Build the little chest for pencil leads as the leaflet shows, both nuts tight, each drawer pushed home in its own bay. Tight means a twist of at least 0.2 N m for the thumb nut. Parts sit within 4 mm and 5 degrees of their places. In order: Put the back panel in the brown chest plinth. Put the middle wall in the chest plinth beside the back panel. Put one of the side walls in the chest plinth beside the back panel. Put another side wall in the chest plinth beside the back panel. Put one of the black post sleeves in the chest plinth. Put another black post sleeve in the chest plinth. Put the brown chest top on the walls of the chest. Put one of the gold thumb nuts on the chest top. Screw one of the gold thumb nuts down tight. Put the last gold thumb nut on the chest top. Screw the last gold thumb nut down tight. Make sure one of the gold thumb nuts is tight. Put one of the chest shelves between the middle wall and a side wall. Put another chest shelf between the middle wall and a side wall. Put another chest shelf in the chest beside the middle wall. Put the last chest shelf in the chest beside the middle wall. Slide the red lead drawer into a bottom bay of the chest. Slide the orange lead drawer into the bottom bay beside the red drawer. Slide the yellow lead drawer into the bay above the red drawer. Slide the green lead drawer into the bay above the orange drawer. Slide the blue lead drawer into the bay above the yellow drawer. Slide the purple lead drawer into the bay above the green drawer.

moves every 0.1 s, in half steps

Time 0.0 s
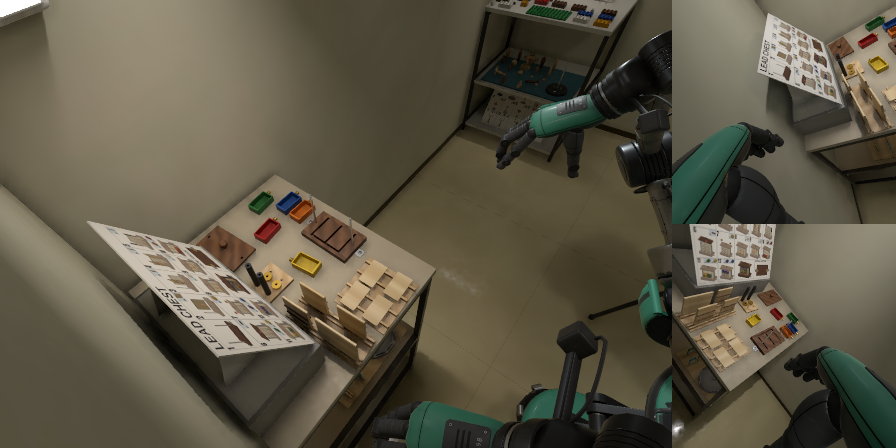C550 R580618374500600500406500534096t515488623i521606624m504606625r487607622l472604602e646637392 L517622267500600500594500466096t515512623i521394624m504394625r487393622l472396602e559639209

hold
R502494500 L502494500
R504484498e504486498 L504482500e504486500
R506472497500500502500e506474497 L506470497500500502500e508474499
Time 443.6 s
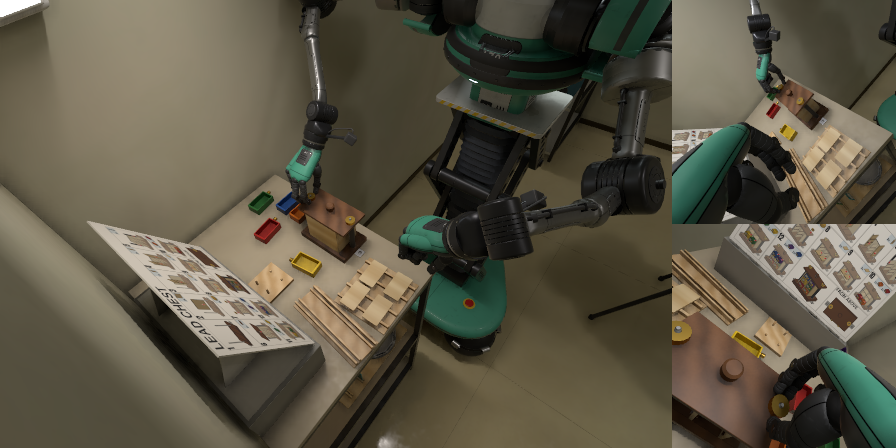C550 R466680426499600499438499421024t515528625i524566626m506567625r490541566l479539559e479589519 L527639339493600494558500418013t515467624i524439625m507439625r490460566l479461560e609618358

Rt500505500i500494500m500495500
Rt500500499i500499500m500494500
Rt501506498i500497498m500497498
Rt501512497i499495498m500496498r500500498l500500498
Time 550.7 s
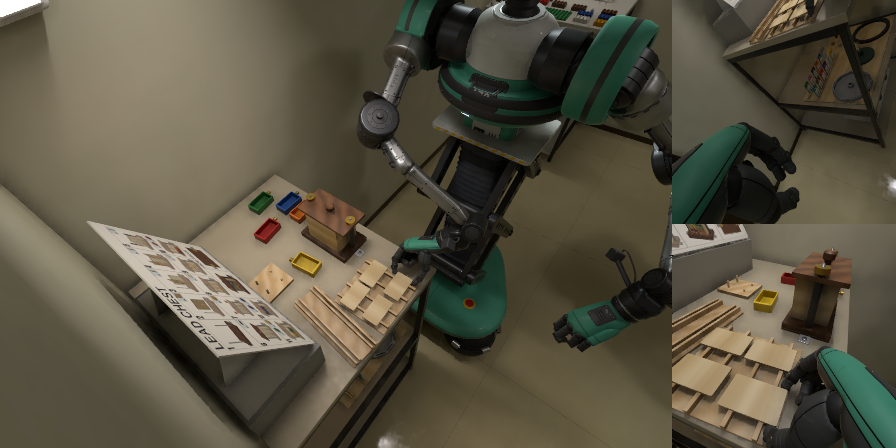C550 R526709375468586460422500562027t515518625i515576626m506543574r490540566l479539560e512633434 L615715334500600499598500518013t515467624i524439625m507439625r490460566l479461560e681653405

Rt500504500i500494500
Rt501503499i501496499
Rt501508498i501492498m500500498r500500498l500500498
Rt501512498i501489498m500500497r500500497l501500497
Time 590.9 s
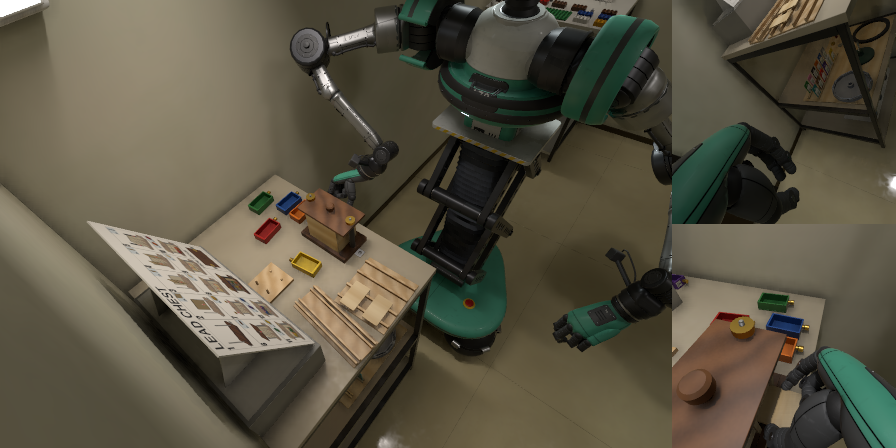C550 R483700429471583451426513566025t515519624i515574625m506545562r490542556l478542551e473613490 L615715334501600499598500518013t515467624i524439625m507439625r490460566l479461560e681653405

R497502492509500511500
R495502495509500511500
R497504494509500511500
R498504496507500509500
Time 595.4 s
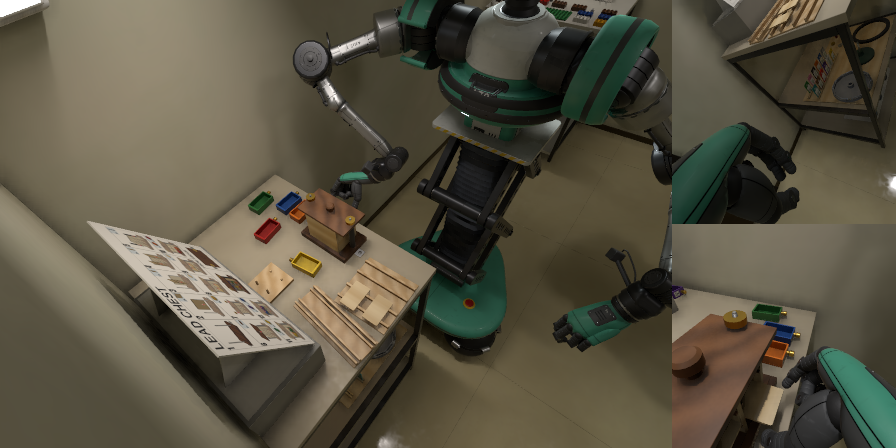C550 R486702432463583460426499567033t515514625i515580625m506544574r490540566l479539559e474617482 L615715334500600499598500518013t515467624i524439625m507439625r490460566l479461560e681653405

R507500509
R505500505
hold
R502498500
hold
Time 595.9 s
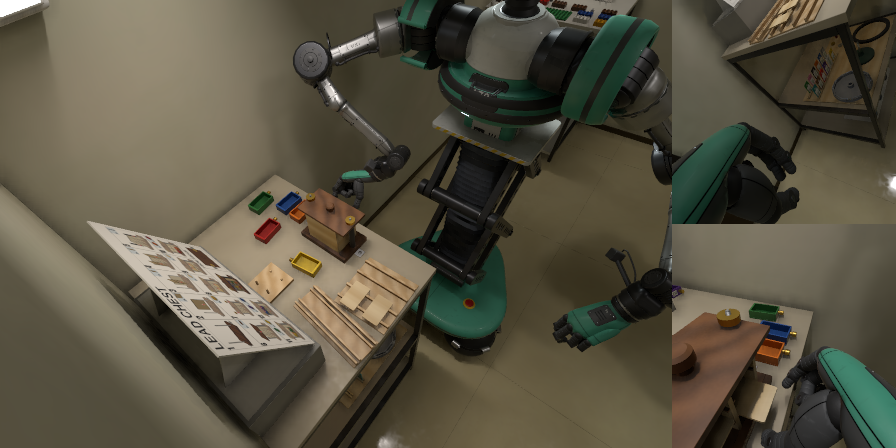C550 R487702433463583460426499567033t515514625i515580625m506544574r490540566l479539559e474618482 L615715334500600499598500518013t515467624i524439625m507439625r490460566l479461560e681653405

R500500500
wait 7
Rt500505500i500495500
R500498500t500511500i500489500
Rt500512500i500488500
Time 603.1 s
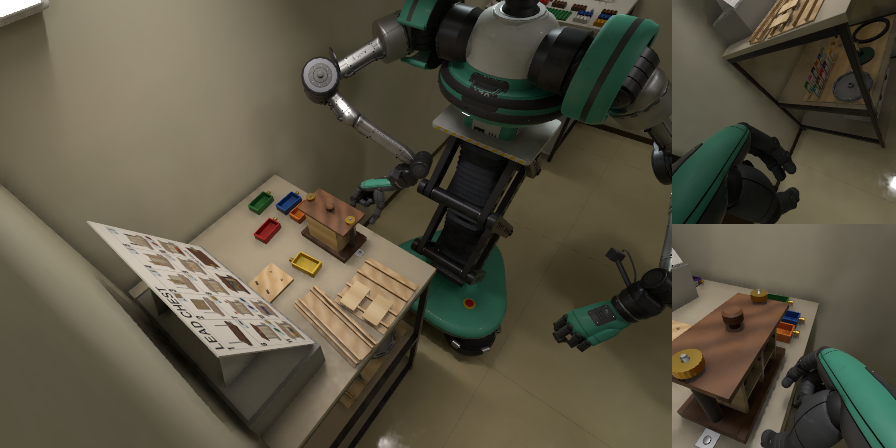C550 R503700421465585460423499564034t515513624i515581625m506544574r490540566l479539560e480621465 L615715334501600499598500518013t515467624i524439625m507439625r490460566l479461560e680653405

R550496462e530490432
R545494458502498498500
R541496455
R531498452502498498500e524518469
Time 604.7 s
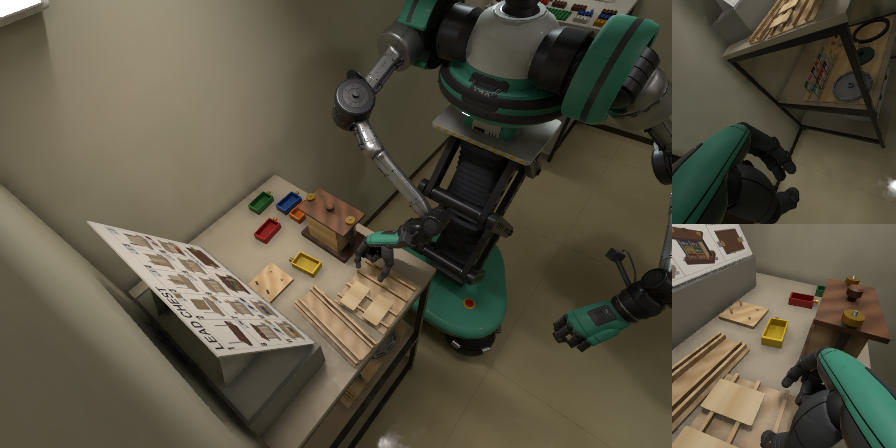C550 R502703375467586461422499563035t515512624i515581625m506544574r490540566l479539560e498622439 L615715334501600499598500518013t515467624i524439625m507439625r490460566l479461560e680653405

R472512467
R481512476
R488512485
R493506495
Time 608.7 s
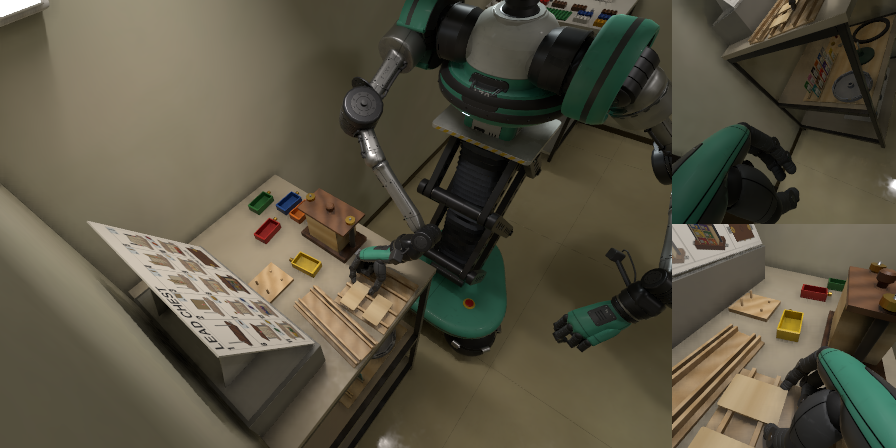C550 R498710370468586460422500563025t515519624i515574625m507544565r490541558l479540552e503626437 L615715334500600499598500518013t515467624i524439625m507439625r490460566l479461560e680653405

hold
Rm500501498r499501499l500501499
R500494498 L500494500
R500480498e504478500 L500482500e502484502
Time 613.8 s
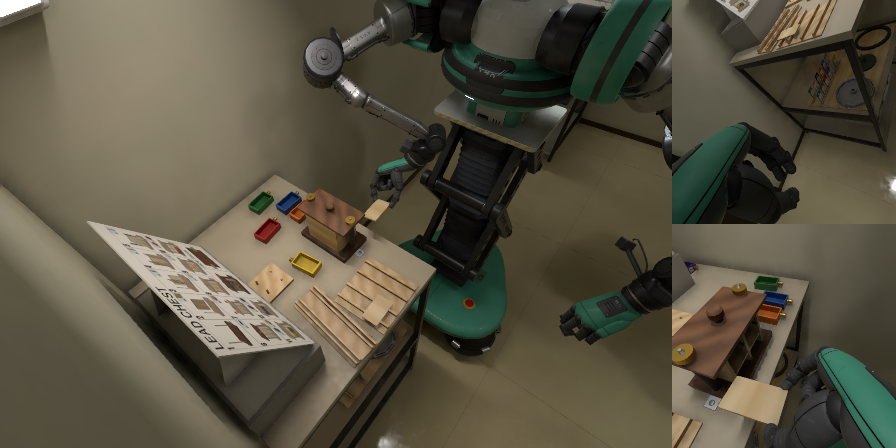C550 R515691426477582447426521564025t515519624i515574625m507545563r490543556l478542551e481607464 L615705334500600499598500518013t515467624i524439625m507439625r490460566l479461560e681643405

R461500529491502491500
R463500525493502491500
R466498520493502493500
R470498516495502495500
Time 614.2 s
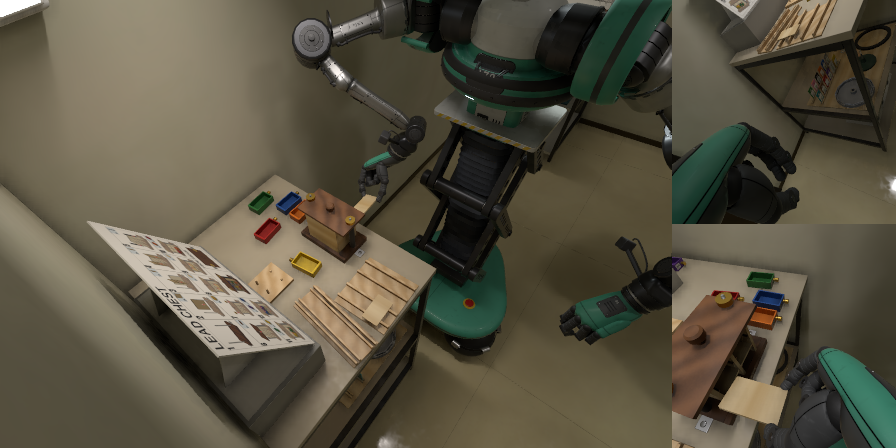C550 R507691431482580442428530563025t515519624i515574625m507545563r490543556l478542551e476602477 L615705334500600499598500518013t515467624i524439625m507439625r490460566l479461560e681643405

R477498509
R482498502
hold
hold
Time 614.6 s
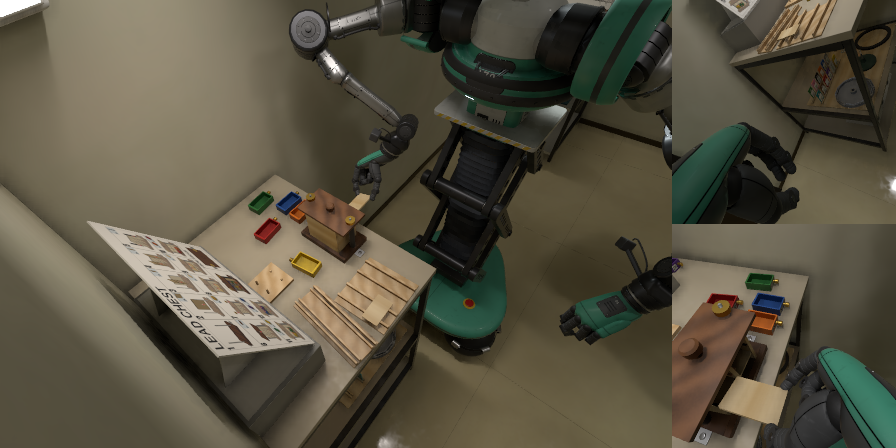C550 R503691433483579442429531563025t515519624i515574625m507545563r490543556l478542551e475599482 L615705334500600499598500518013t515467624i524439625m507439625r490460566l479461560e681643405

hold
R498500500
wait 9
R500500496496502502500
R499502494493502505500
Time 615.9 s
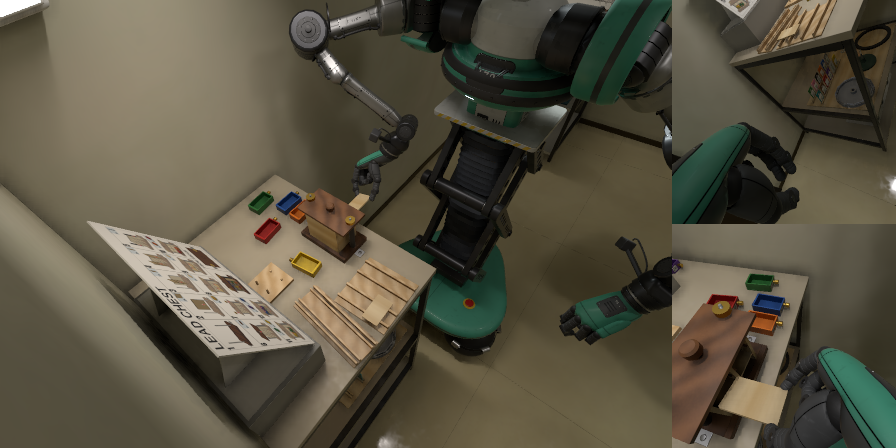C550 R503691432482579441429531563025t515519624i515574625m507545563r490543556l478542551e475600481 L615705334500600499598500518013t515467624i524439625m507439625r490460566l479461560e681643405

R497502494495502505500
R496502497
R495500495
R495498493
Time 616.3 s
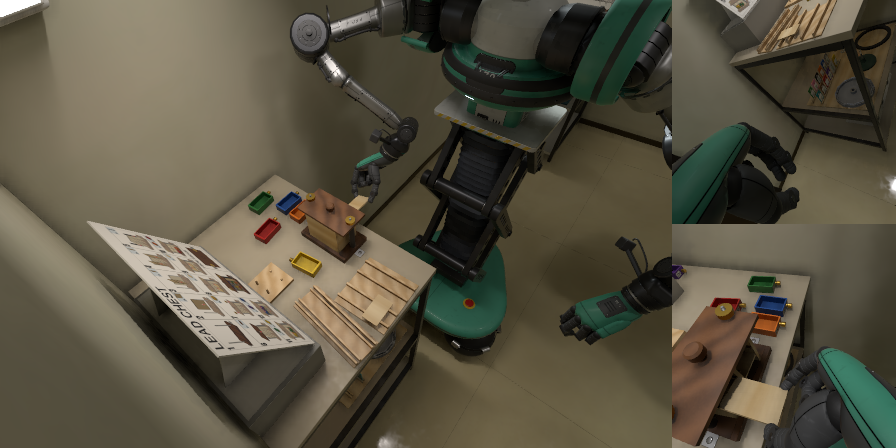C550 R502691431480577439429531563025t515519624i515574625m507545563r490543556l478542551e475601481 L615705334500600499598500518013t515467624i524439625m507439625r490460566l479461560e681643405

R493498491
R493500491
R493500493
R495500495
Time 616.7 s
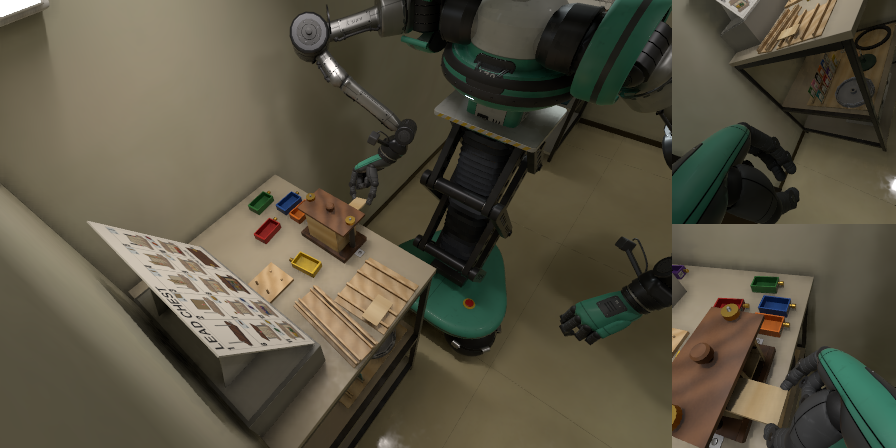C550 R501691429480577439429531563025t515519624i515574625m507545563r490543556l478542551e475600480 L615705334500600499598500518013t515467624i524439625m507439625r490460566l479461560e681643405

R498498496
R498498496
hold
hold
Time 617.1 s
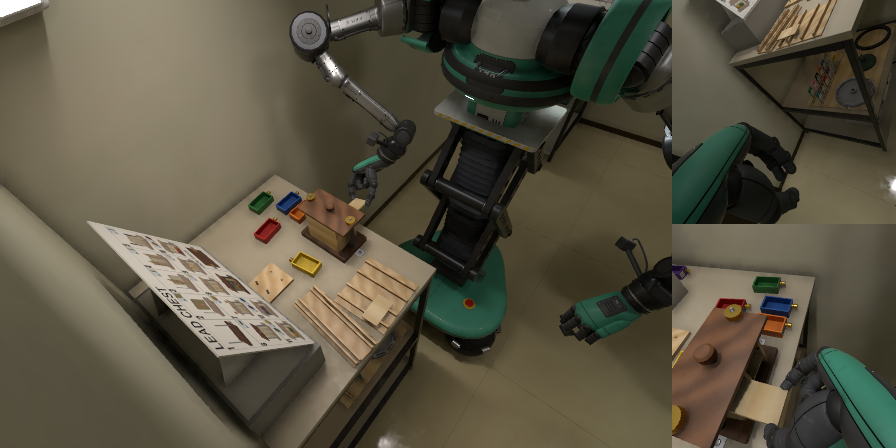C550 R500691428480577439429531563025t515519624i515574625m507545563r490543556l478542551e475600480 L615705334500600499598500518013t515467624i524439625m507439625r490460566l479461560e681643405

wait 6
R498500498
R495500495502500502500
R493500491502500504500
R491500489505500505500
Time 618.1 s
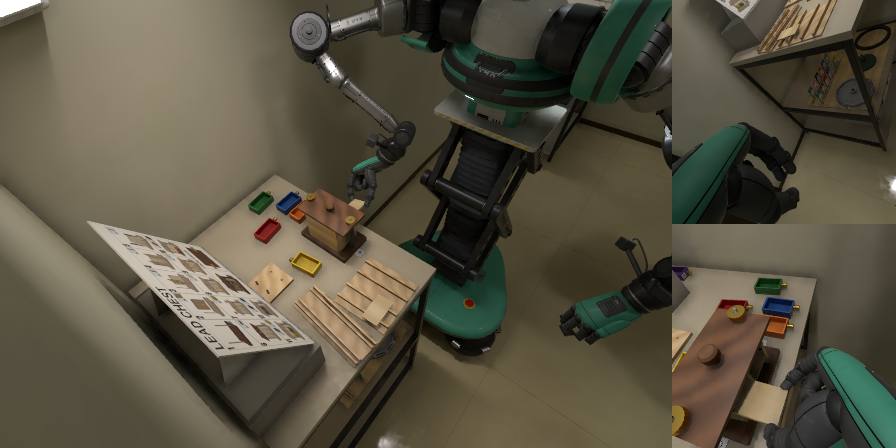C550 R499691427479577440429530563025t515519624i515574625m507545563r490543556l478542551e475600479 L615705334500600499598500518013t515467624i524439625m507439625r490460566l479461560e681643405

R488502487505500505500
R488502485505500505500e504496479
R488502485505500505500
R490500487505500505500
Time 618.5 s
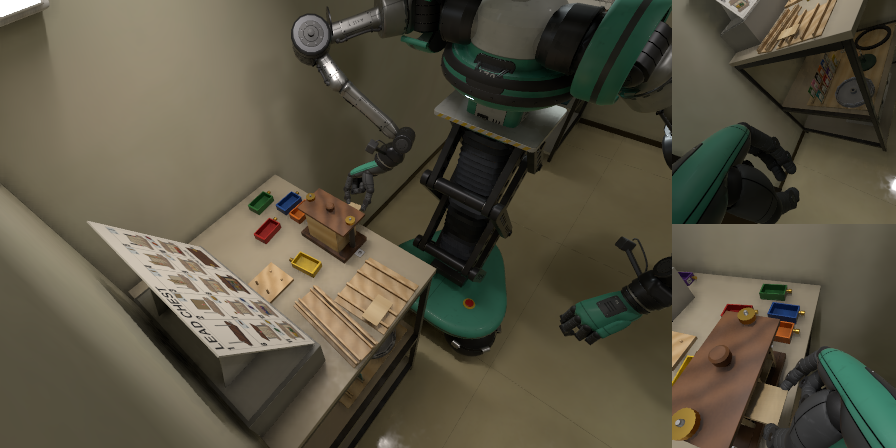C550 R496692424475578443427524564025t515519624i515574625m507545563r490543556l478542551e476600475 L615705334500600499598500518013t515467624i524439625m507439625r490460566l479461560e681643405

R493500489507500507500
R493502491509502509500
R493504491509500511500
R495504491509500511500
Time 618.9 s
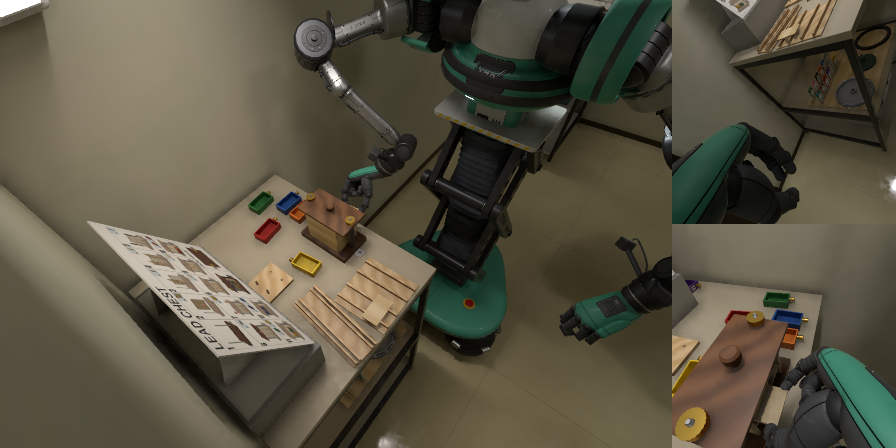C550 R495692422470580448426515566025t515519624i515574625m507545563r490543556l478542551e478601470 L615705334500600499598500518013t515467624i524439625m507439625r490460566l479461560e681643405

R495504493509500511500
R495504493510500513500
R497504492509500511500
R499502494507500507500
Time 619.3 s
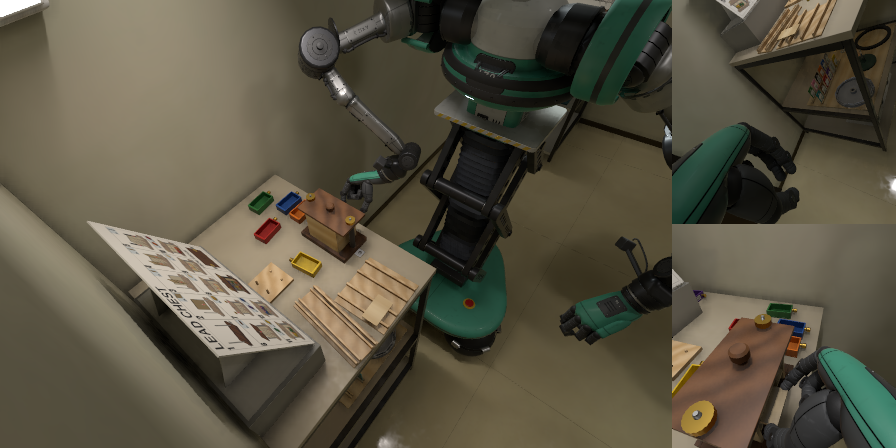C550 R493693421463581454425504566025t515519624i515574625m507545563r490543556l478542551e480603464 L615705334500600499598500518013t515467624i524439625m507439625r490460566l479461560e681643405

R498502496505500505500
R498504496502500504500
hold
hold
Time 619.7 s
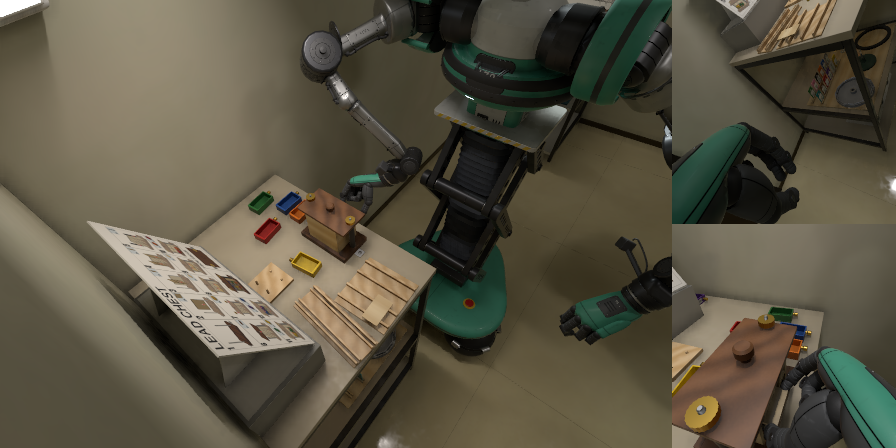C550 R493694420461581456425501567025t515519624i515574625m507545563r490543556l478542551e481604462 L615705334500600499598500518013t515467624i524439625m507439625r490460566l479461560e681643405

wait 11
Rt501507499i501493499
Rt500501500i500499500
Rt500499500i500501500
Rt500498500i500501500
Rt500498500i500502500
Rt500498500i500502500
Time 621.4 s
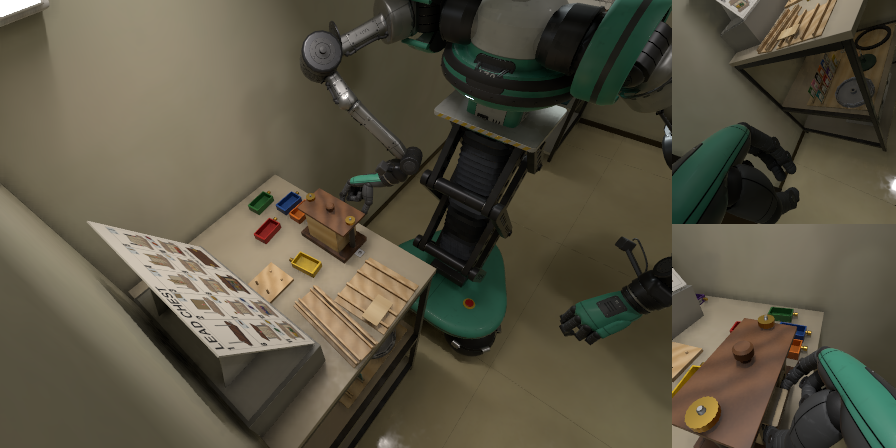C550 R493694420461581456425501567029t515517624i515577625m507545563r490543556l478542551e481604462 L615705334500600499598500518013t515467624i524439625m507439625r490460566l479461560e681643405

Rt500497500i500503500
Rt500497500m500499504r500498504l500499503
Ri500502500m500498507r500499503
Rm500498508r500498507l501498506
Ri500501500m500500506r500500504l500499503
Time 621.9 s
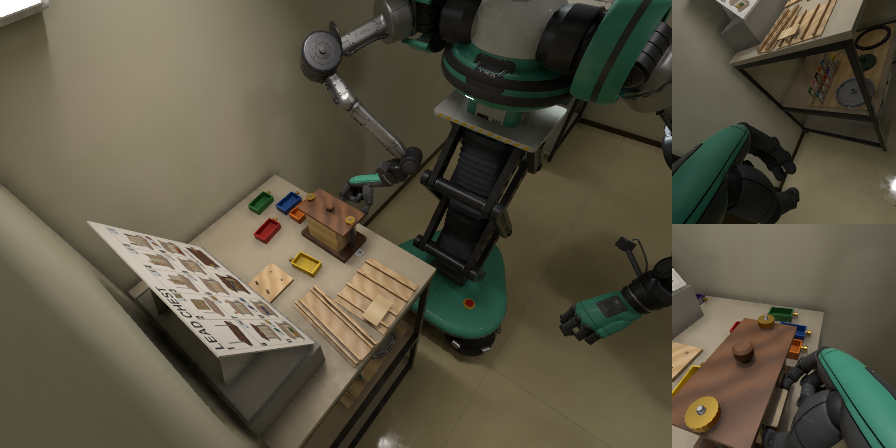C550 R493694420461581456425501567032t515514624i515580625m507543569r490542560l478540554e481604462 L615705334500600499598500518013t515467624i524439625m507439625r490460566l479461560e681643405

Rm500501504r500500504
Rm500501503r500500502l500500502
Rr500500502
hold
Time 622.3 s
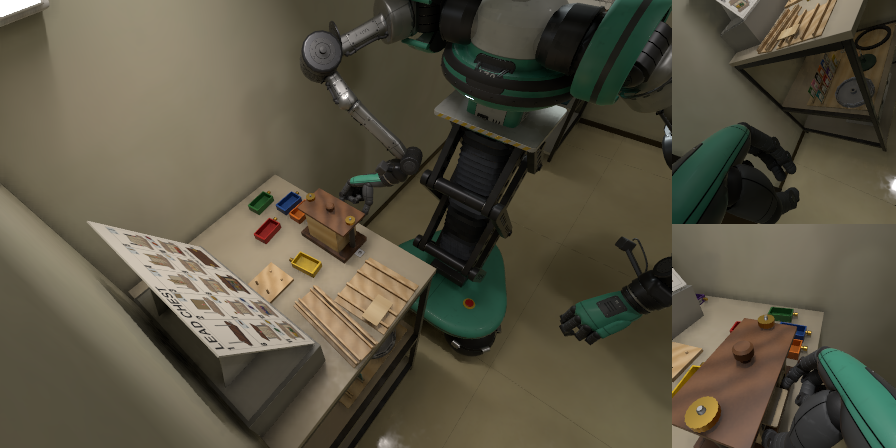C550 R493694420461581456425501567033t515514624i515580625m507544574r490541564l478540558e481604462 L615705334500600499598500518013t515467624i524439625m507439625r490460566l479461560e681643405

R502500502500500502500r500499501l500500502
R509498509497500504500r500499501
R514498512493500507500r500499501
R514500514493498507500l501499501
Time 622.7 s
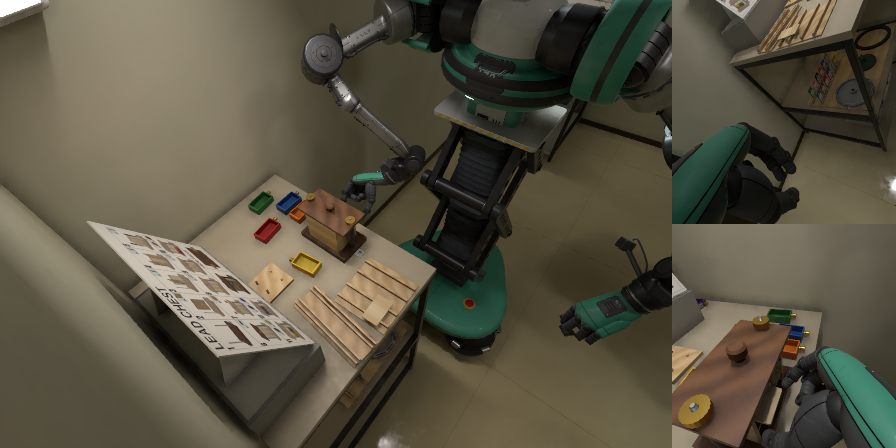C550 R495694422458578453425500566033t515514624i515580625m507544574r490540565l478540559e482605462 L615705334500600499598500518013t515467624i524439625m507439625r490460566l479461560e681643405

R509502511495498507500r500500501
R505500505
hold
hold
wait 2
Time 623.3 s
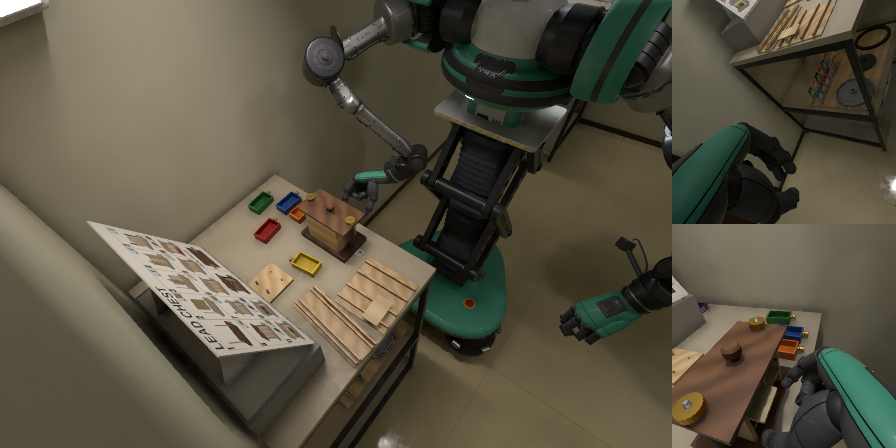C550 R496694423457576451425500566033t515514624i515580625m507544574r490540566l479539560e482606461 L615705334500600499598500518013t515467624i524439625m507439625r490460566l479461560e681643405

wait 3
Rt500501500i500499500
R500500500t500507500i500493500
Rt500512500i500488500
Rt500512500i500488500
Rt500510500i500488500
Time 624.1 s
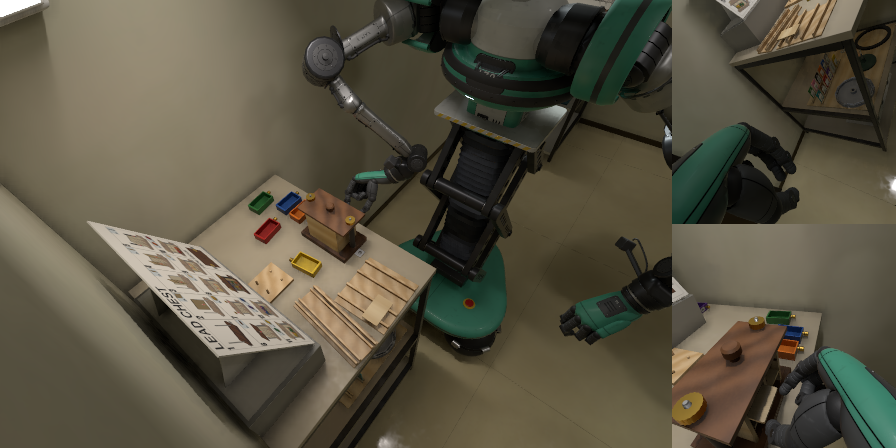C550 R496694423457576451425500566016t515525624i515568625m507544574r490540566l479539560e482606461 L615705334500600499598500518013t515467624i524439625m507439625r490460566l479461560e681643405

Rt500509500i500490500
Rt500508500i500495500
Rt500503500i500496500
Rt500503500
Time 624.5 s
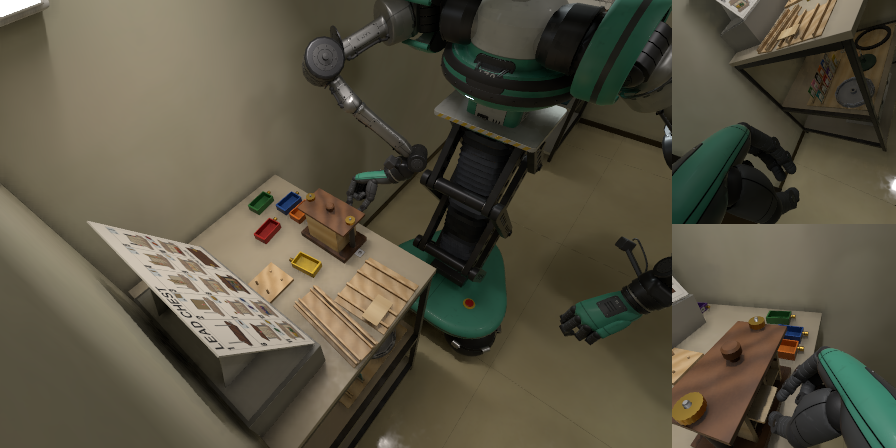C550 R496694423457576451425500566004t515532624i515560626m507544574r490540566l479539560e482606461 L615705334500600499598500518013t515467624i524439625m507439625r490460566l479461560e681643405

Rt501502499i501495499r500500499l500500499
Rt500499500i500499500r499500500
Rt500501500i500501500r499500500
Rr500500501
R498500498
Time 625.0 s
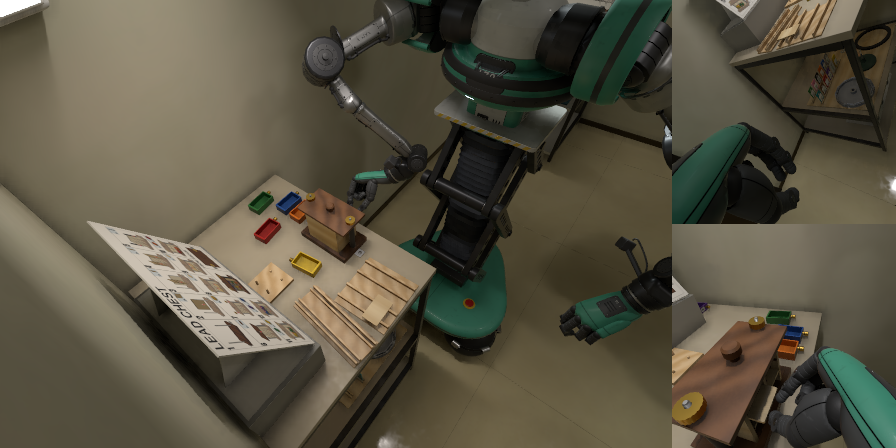C550 R496694423457576451425500566002t515534624i516559625m507544574r490540566l479539559e482606461 L615705334500600499598500518013t515467624i524439625m507439625r490460566l479461560e681643405

hold
R496498497
R493498493
R493498491
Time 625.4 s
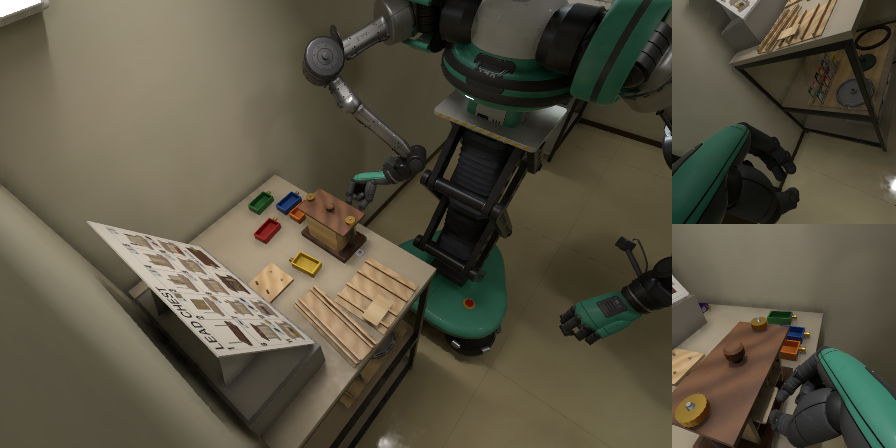C550 R495694422457576451425499566002t515534624i516559625m507544574r490540567l479539559e482606461 L615705334500600499598500518013t515467624i524439625m507439625r490460566l479461560e681643405

R493498491
R493498491
R493500491
R493500491
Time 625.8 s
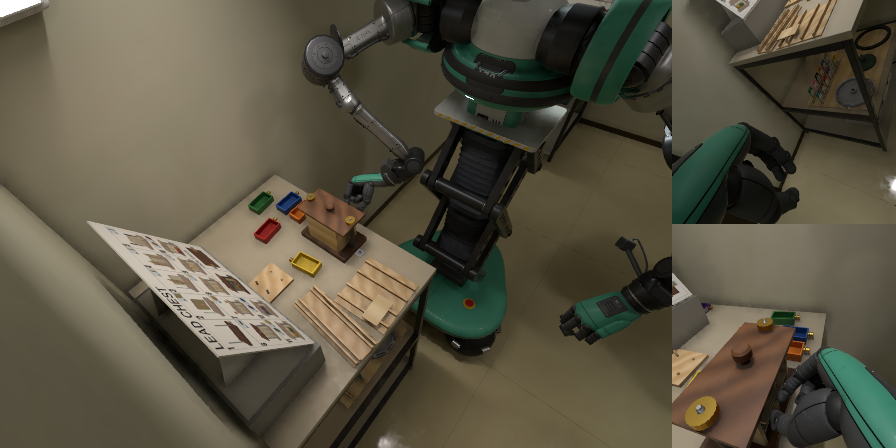C550 R493694420457576451425500566002t515534624i516559625m507544574r490540567l479539559e482605461 L615705334500600499598500518013t515467624i524439625m507439625r490460566l479461560e681643405

R493498493
R493498495
R496500497
R498500496
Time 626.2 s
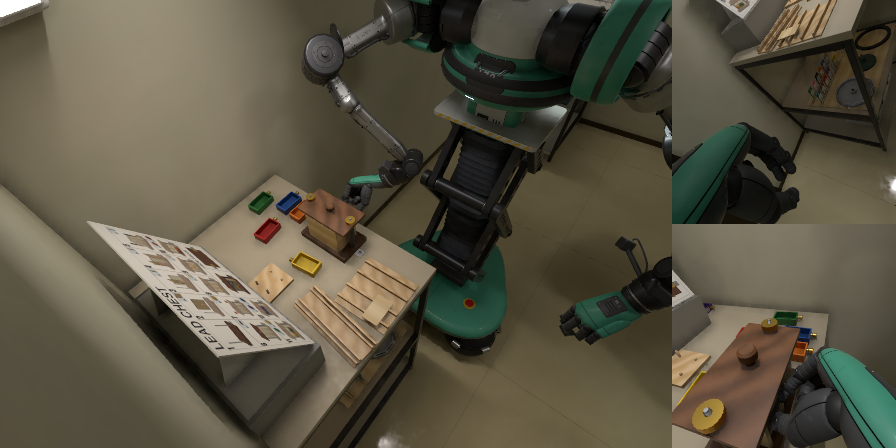C550 R492693419457576451425500566002t515534624i516559625m507544574r490540567l479539559e482605461 L615705334500600499598500518013t515467624i524439625m507439625r490460566l479461560e681643405

hold
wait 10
Ri500501501
R500500498
R506500503
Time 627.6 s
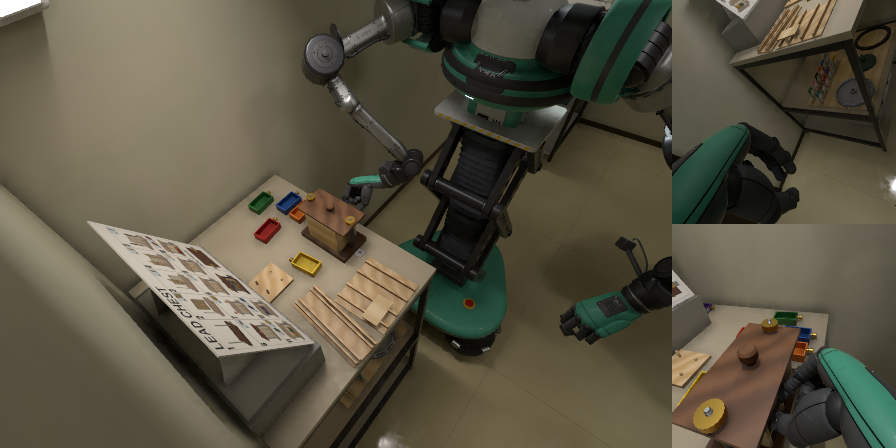C550 R492693418457576451425500566002t515534624i516559626m507544574r490540567l479539559e482605461 L615705334500600499598500518013t515467624i524439625m507439625r490460566l479461560e681643405

R515500510
R524500515
R530500517i500499499
R526500515
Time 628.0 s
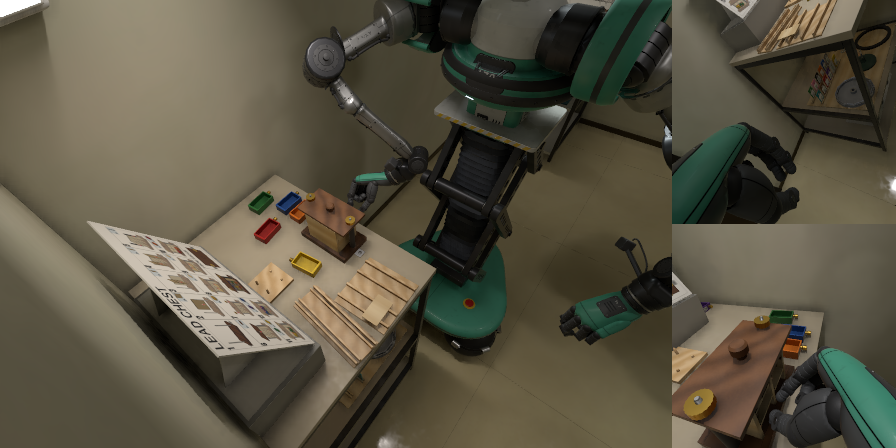C550 R497693421457576451425500566002t515534624i516560626m507544574r490540567l479539559e483607460 L615705334500600499598500518013t515467624i524439625m507439625r490460566l479461560e681643405

R518500512
R509500505
hold
hold
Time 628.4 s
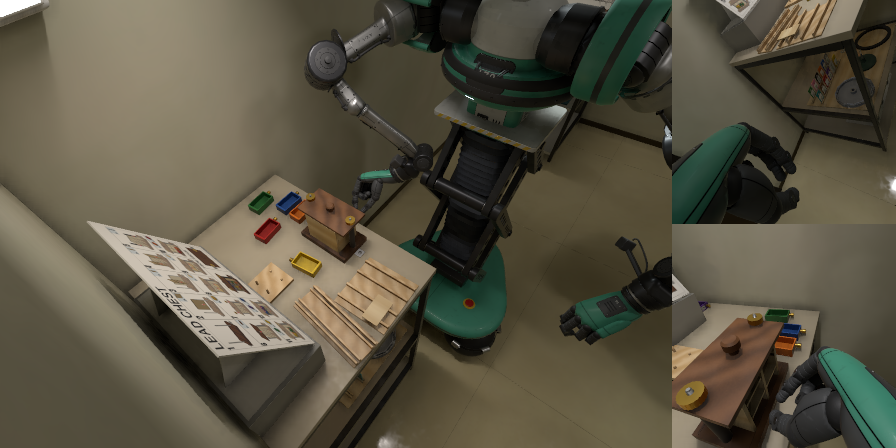C550 R499693422457576451425500566002t515534624i516559625m507544574r490540567l479539559e484608459 L615705334500600499598500518013t515467624i524439625m507439625r490460566l479461560e681643405

hold
hold
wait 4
R509500493502500498500t500497500i499503500
R522500483505498495500t500491500i499509500
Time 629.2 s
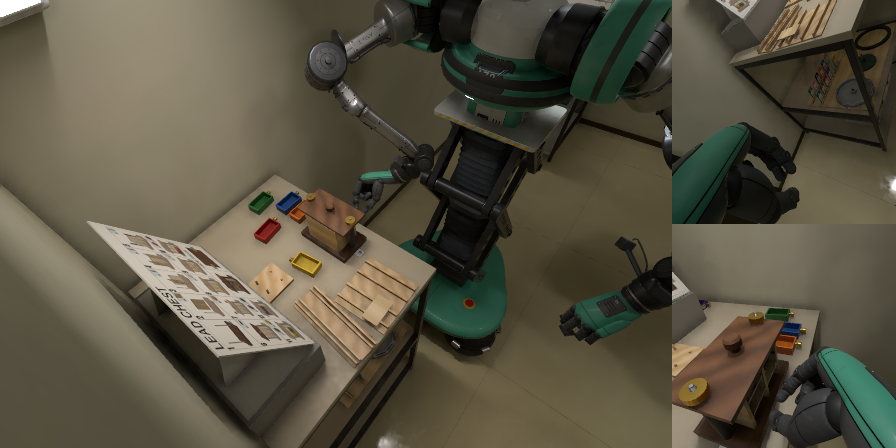C550 R501694421458577452425500566004t515533624i516560625m507544574r490540567l479539559e484608459 L615705334500600499598500518013t515467624i524439625m507439625r490460566l479461560e681643405

R535502476509498493500t500486500i499514500
R545502469511498491500t500483500i500517500
R548502464511496491500t500485500i500514500
R547502458509496491500t500491500i500509500
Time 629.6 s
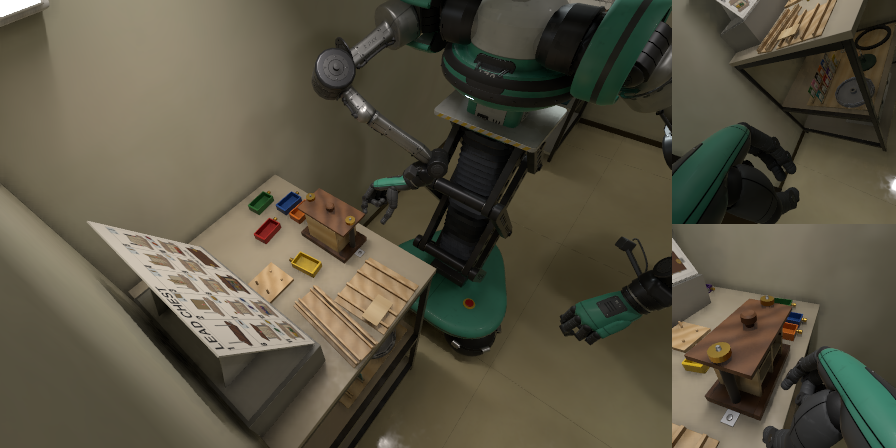C550 R510694414464583457423499564031t515515624i515579625m507544574r490540567l479539559e488610453 L615705334500600499598500518013t515467624i524439625m507439625r490460566l479461560e681643405

R541504453509498493500
R534506448507498493500
R523506441503498496500
R515506438502498498500
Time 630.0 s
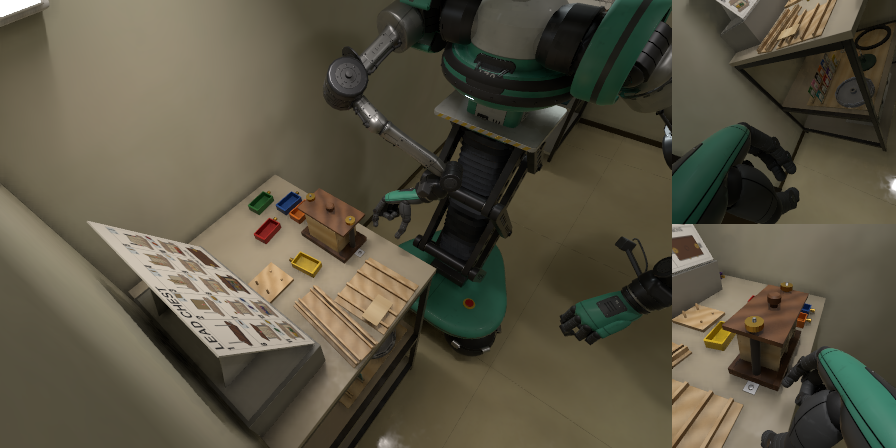C550 R517696402467586461423499563035t515512624i515581625m507544574r490540567l479539559e495612445 L615705334500600499598500518013t515467624i524439625m507439625r490460566l479461560e681643405

R509508437
R509510437
R507510437
R505508437
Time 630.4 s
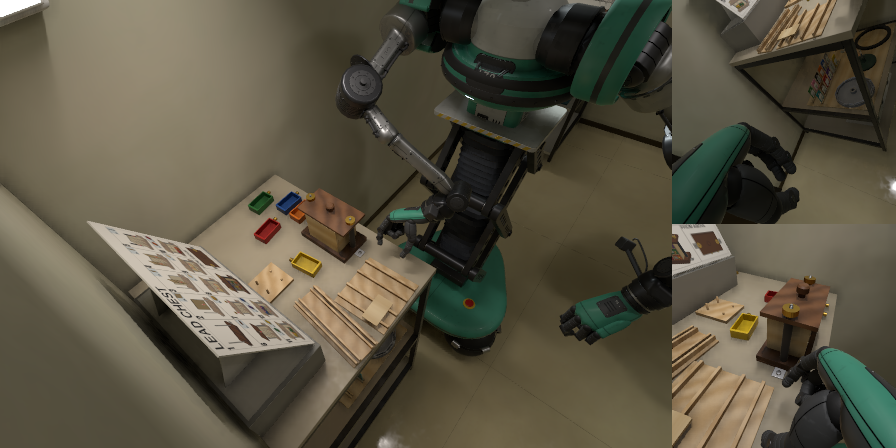C550 R518698388468586461422499563035t515512624i515581625m507544574r490540567l479539559e502614439 L615705334500600499598500518013t515467624i524439625m507439625r490460566l479461560e681643405

R503508437
R499508438e531526488
R490508437e528540499
R485508437e530540500
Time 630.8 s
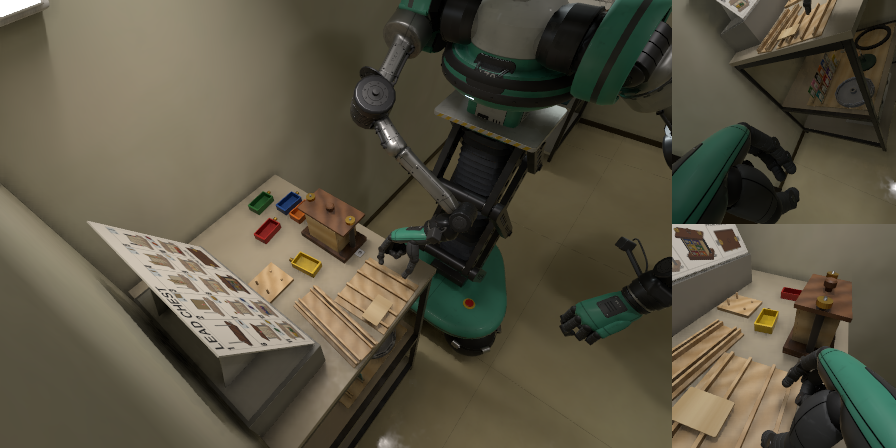C550 R518700374468587462423499563035t515512624i515581625m507544574r490540567l479539559e509620436 L615705334500600499598500518013t515467624i524439625m507439625r490460566l479461560e681643405

R481510438e536536498
R481514440e542534495
R484516448e541530493
R485516459e540524495
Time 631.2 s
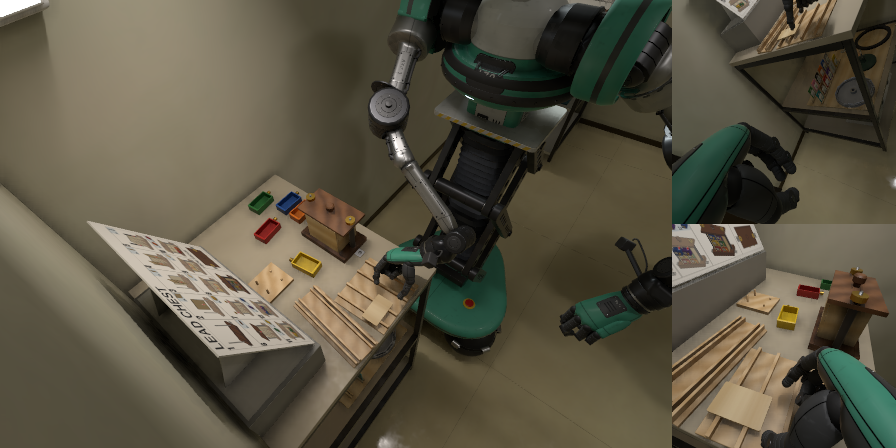C550 R514703362468587462422499563035t515512624i515581625m507544574r490540567l479539559e519627434 L615705334500600499598500518013t515467624i524439625m507439625r490460566l479461560e681643405

R487514471
R488510481
R493508493
R498502498e500508504
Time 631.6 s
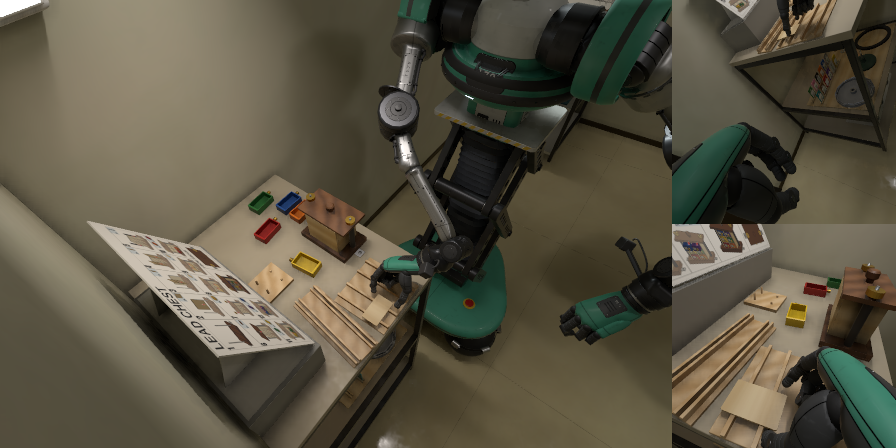C550 R512706359468587461422499563035t515512624i515581625m507544574r490540567l479539559e525629433 L615705334500600499598500518013t515467624i524439625m507439625r490460566l479461560e681643405

hold
hold
hold
hold
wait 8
